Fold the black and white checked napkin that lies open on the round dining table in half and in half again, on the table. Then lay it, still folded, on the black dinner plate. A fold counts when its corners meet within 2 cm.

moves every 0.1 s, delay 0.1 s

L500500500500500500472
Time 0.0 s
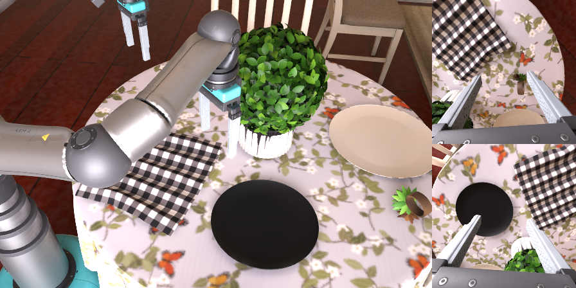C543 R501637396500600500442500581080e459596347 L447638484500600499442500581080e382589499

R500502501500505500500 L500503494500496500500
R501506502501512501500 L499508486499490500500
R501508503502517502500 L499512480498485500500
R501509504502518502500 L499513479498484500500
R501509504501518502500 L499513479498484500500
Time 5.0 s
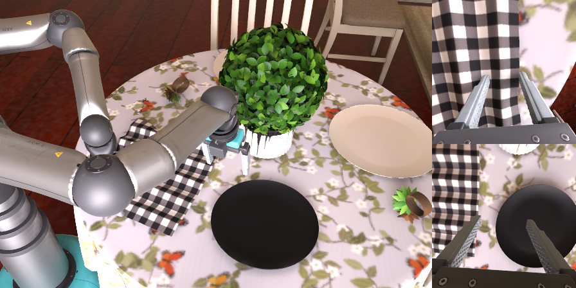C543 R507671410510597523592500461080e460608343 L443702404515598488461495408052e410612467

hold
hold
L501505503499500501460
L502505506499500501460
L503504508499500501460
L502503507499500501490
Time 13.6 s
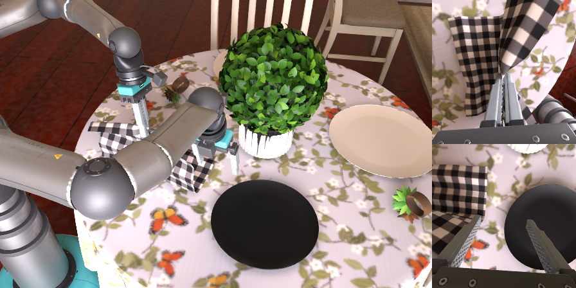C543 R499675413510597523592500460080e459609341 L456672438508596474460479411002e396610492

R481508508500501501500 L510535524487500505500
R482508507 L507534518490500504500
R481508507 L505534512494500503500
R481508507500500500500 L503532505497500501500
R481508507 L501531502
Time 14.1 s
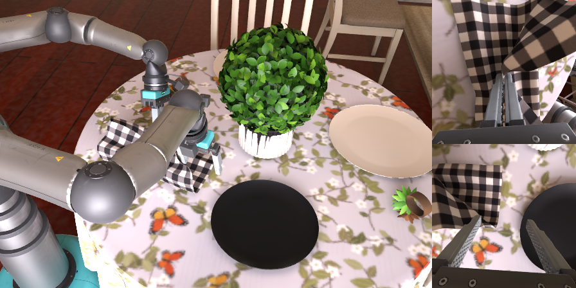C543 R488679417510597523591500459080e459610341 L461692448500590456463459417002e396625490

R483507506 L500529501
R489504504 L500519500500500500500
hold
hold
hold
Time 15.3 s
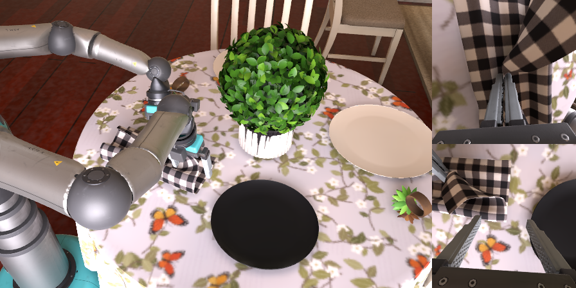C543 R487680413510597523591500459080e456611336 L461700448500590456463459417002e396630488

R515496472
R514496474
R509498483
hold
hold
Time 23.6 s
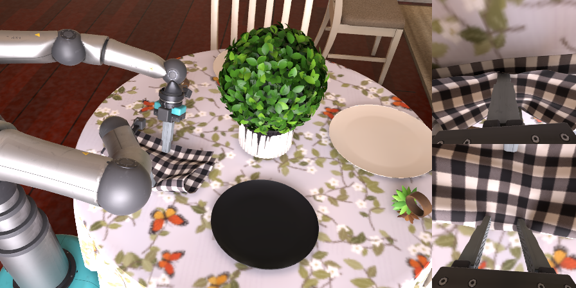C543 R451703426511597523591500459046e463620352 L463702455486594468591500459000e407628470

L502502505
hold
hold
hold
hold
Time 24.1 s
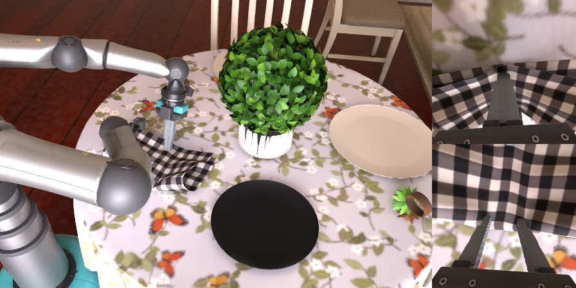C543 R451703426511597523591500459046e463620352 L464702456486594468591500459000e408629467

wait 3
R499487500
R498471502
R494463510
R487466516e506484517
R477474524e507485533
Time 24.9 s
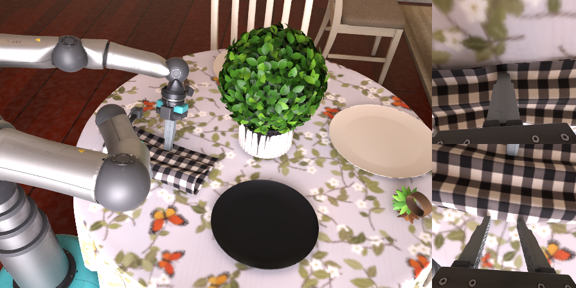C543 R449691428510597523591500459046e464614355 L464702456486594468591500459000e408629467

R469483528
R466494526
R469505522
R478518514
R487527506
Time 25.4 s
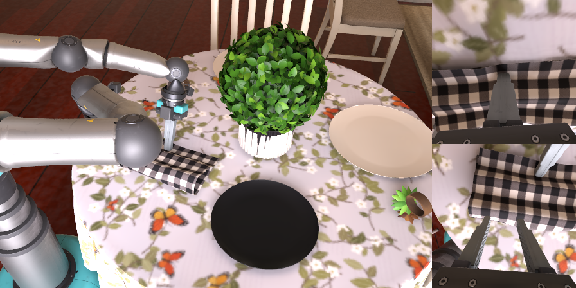C543 R433687441511597522591500459046e466615376 L464703456486594468591500459000e408629467

R494530498e499517505
R496529494
R496523491
R495516489
R496509489
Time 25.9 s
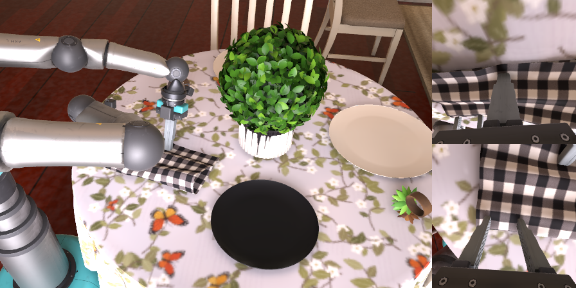C543 R430701439510597522591500459046e465623376 L464702456486594468591500459000e408629467

R496505491
R497501493
R498497495
R500486497
R501475498
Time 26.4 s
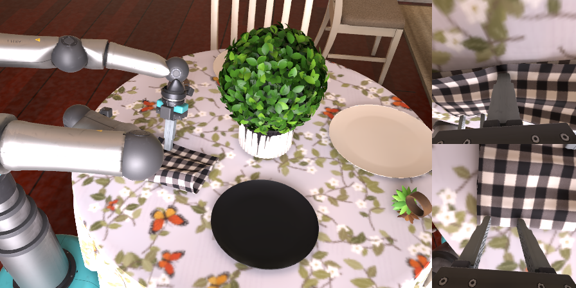C543 R428702435510597523591500459046e465623374 L464703456486594468591500459000e408629467

R507468497e502476491
R515467496e502473482
R528472494e498476471
R539479492
R547485491
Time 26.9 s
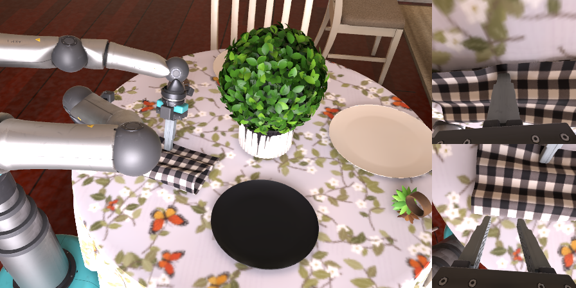C543 R437686432510597523591500459046e465611361 L464702456486594468591500459000e408629467

R550488490
R552492489
R552496489
R553499488
R549499488
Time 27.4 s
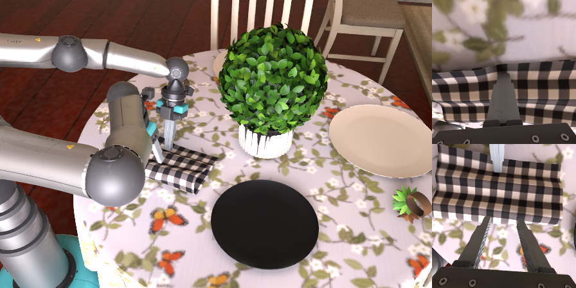C543 R464681426510597523591500458046e461610346 L464702456486594468591500459000e408629467

R531500492
R511500497
hold
hold
R505517496e500502500
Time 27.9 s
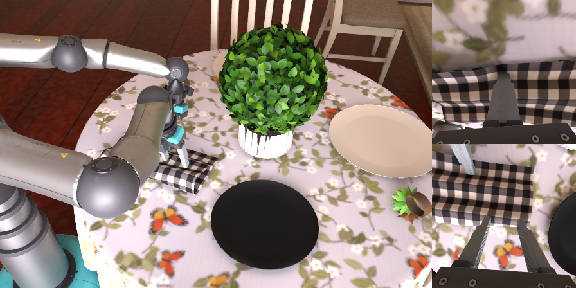C543 R474681423510597523591500459046e460610344 L464702456486594468591500459000e408629467

R509534493
R506539492
R501534492
R498528492
R497522491
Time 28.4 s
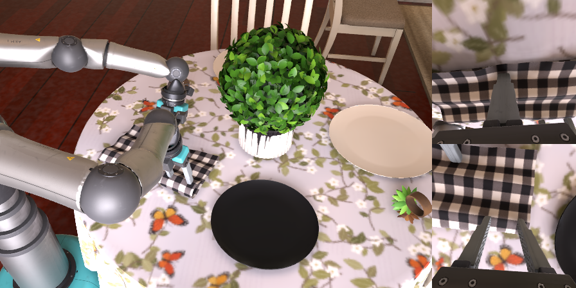C543 R476697420510597522591500459046e460616344 L464702456486594468591500459000e408629467

R496515490
R495509490
R496505491
R497503492
R498498494
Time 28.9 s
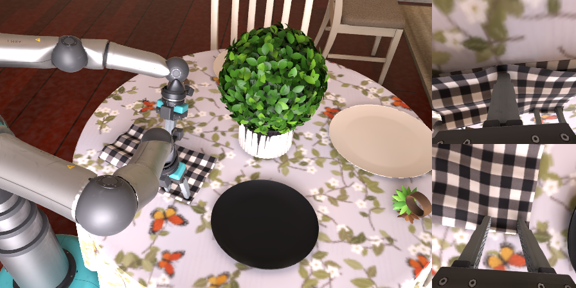C543 R474703415511597523591500459046e458617340 L464702456486594468591500459000e408629467

R498491495
R499479498
R498469502
R497466510
R495470516e504487510
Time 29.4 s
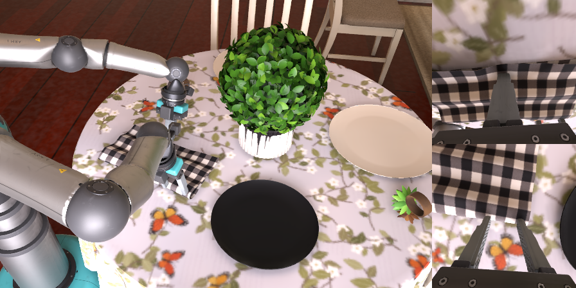C543 R473693414510597523591500458046e457614338 L464702456486594468591500459000e408629467

R496482512
hold
hold
R500500501
R497500503
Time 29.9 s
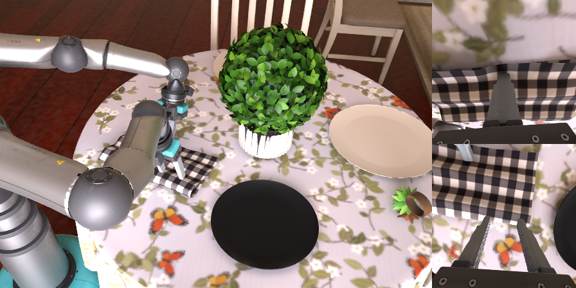C543 R472686418510597522591500459046e458611340 L464703456486594468591500459000e408629467

R482502513 L500503501
R465504524 L500504501
R457506529
R458508527
R466515521e510505532
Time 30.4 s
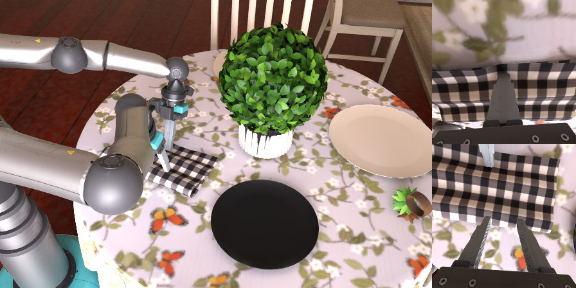C543 R457688428511597522591500459046e463613353 L464703456486594468591500459000e408629466

R475522514
R485527505
R492528497
R496522493
R497514491
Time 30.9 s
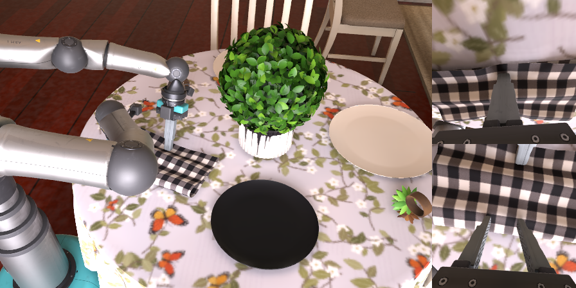C543 R447700432510597522591500459046e465619360 L464703456486594468591500459000e408629467

R496508490
R496504489
R495501489
R496499490
R498493493
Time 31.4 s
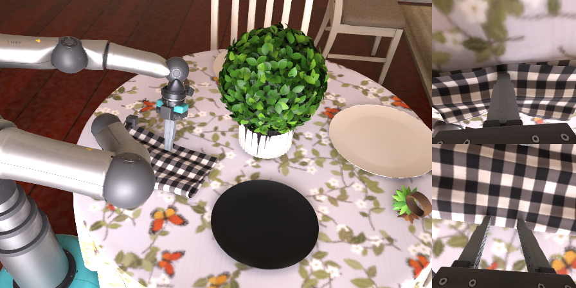C543 R445703427510597523591500459046e463621355 L464703456486594468591500459000e408629466

R499483496
R500470499e500482494
R501463501e500478496
R501475502
hold
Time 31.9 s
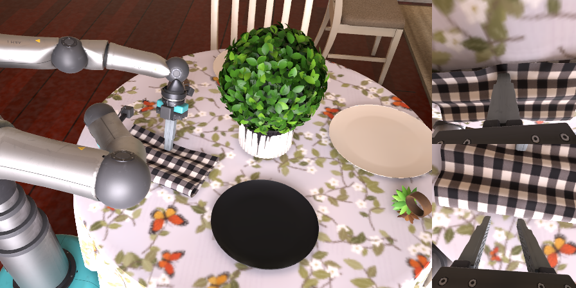C543 R445690426511597523591500459046e463613352 L464703456486594468591500459000e408629466

R500500500
hold
R501500500500500500460 L500502501501499500540
R504499499501500500460 L499492501500499499540
R507497497502500499460 L498481501500500499540
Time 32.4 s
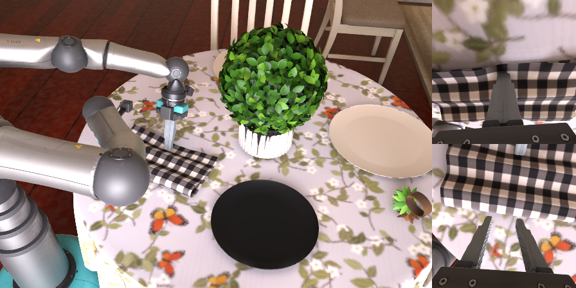C543 R445689425510597523591500459033e463613351 L464702456486594468591500459008e407628470

R508496496503500498467 L495477501500500496540
R507496496503500499500 L490482500500499494533
R507497497503500499500 L486486502499498492500
R508497497 L482489501498498489500
R507497496502500499500 L478491501498499486500
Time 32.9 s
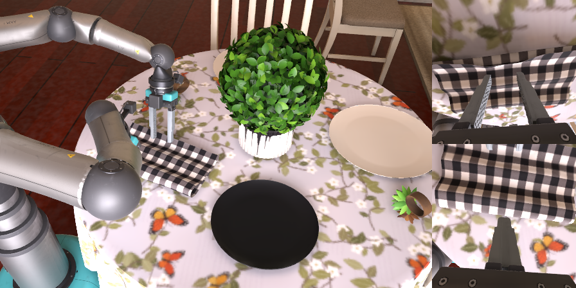C543 R449687423512595528591500459000e460613344 L459692457499595468591488461050e395618492

R508496497503501498500 L474492501498499485500e459484540
R509496496503501498500 L472491501498498483500
R510496495503500499500 L470491501498498482500
R509495495504500499500 L469491501498498482500
R509495495504501498500 L469490500498498482500
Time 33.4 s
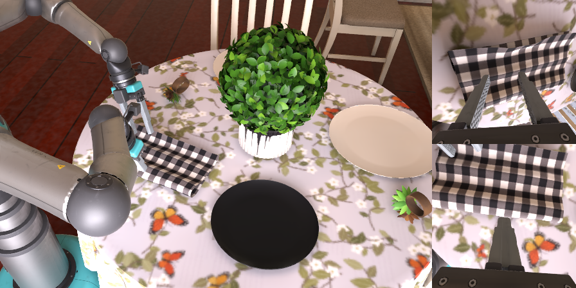C543 R454685421515593533591500458000e456613336 L444688459531589466584458466050e371611511

R510496495503501498500 L469489500498498482500
R509496496503500498500 L469489501498498482500
R509496496503500498500 L469490501498498482500
R509495495503500499500 L471491501498498482500
R510495495503501499500 L475494501499498483500
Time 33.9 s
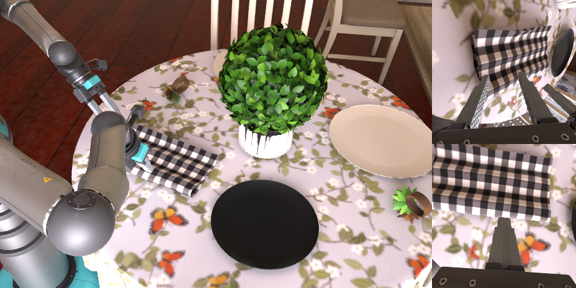C543 R459683418518590539591500457000e452614330 L427682460560572465567431472050e340616518

R510496495504501498500 L481503500500499487500
R510496496504500498500 L491514499500499491500
R510496495503500499500 L499523498500499495500
R510495496503501499500 L505529497500500498500e502527496
R509496495503501498500 L507527496e504528495
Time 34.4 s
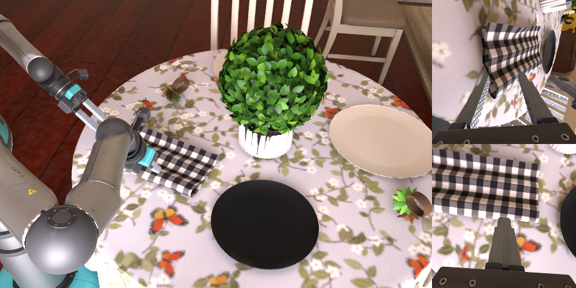C543 R465680416521587545590500456000e447614324 L424692459570562466556422473050e329629516

R509496495503500498500 L507521497e504523495
R507497496503500499500 L505513498e503515496
Le501506498
R501500500 L500502500
R500500500
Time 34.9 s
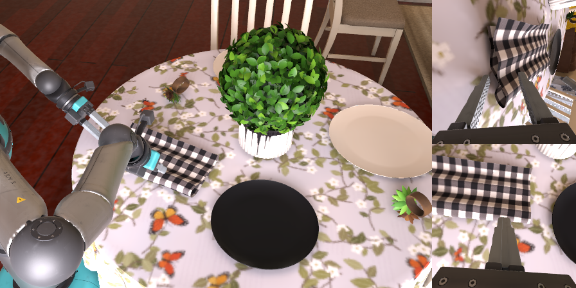C543 R467679414523585547590500456000e444614321 L425696458571562466556422473050e330635514

hold
L500500498
L501501493
L503501489
L506500488
L510500489e508514496
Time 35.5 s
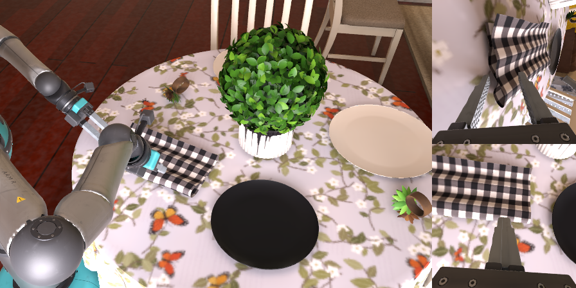C543 R467679414523585547590500456000e444614321 L426696455570562466556422473050e332638513

L513501491e510517494
L513501493e511514495
L514501493
L511501494
L506500497
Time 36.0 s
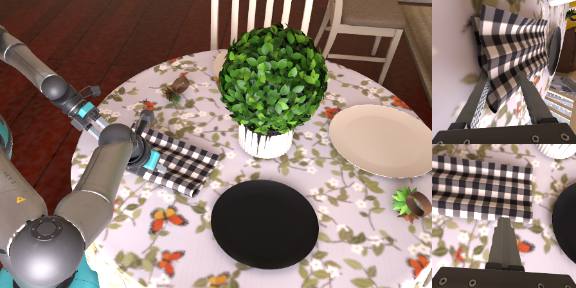C543 R467679414523585547590500456000e444615321 L432696451570563466556422473050e338644511

hold
hold
L501501499
hold
hold
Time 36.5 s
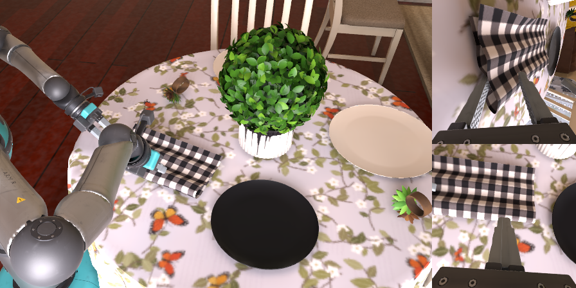C543 R467679414523585547590500456000e444615321 L433696450570562466556422473050e338644511

hold
hold
hold
hold
hold
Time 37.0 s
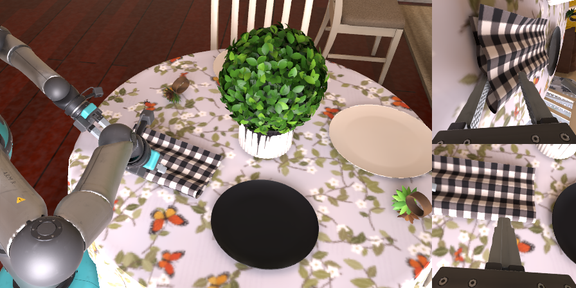C543 R467679414523585547590500456000e444615321 L433696450570562466556422473050e338644511

hold
hold
hold
hold
hold
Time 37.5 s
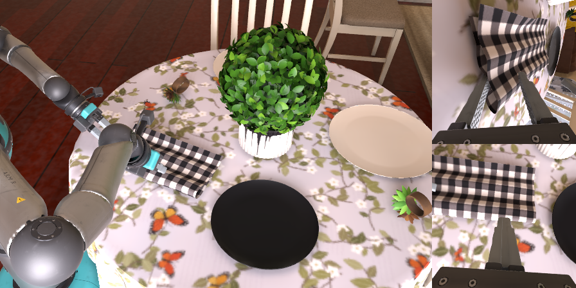C543 R467679414523585547590500456000e444615321 L433696450570562466556422473050e338644511

hold
hold
hold
hold
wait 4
L499502501500500500460
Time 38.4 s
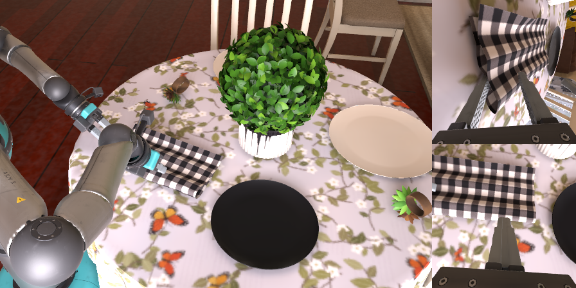C543 R467679414523585547590500456000e444615321 L433696450570562466556422473050e338644511

L497504502500500500460
L495505502500500500460
L495505502499500500464
L495504502e492504497
L496504503500500500500
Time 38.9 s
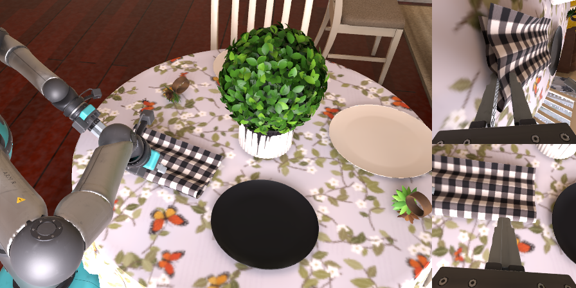C543 R467679414523585547590500456000e444615321 L431699452570562466556422473005e335645510

L497503501
hold
L500500500
hold
hold
